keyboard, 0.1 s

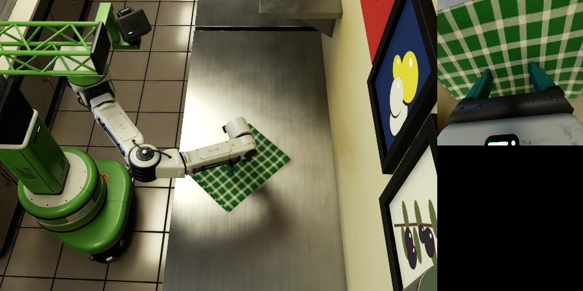R 13 1423 832, 1 100 0, 75 -1 66, 79. Camera 2339, -4 84 54, 100 5 0

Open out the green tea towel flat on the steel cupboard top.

> a15 s13 q8
